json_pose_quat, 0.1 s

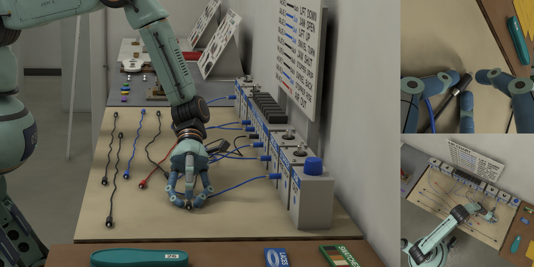R 473 -397 800, -5 -83 -56, -88 -23 42, 24, tips 0 -20 146, 18 10 147, -17 9 146. Base. Camera 401 -1763 1344, 7 96 -28, 100 -6 2
{"arm": {"position": [0.473, -0.397, 0.800], "rotation": [0.412, 0.753, -0.461, 0.222], "gripper": 0.024, "thumb": [0.000, -0.020, 0.146], "index": [0.018, 0.010, 0.147], "middle": [-0.017, 0.009, 0.146]}, "base": [0.000, 0.000, 0.000]}

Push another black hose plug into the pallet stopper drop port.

{"arm": {"position": [0.473, -0.396, 0.798], "thumb": [0.000, -0.020, 0.147], "middle": [-0.018, 0.009, 0.146]}}
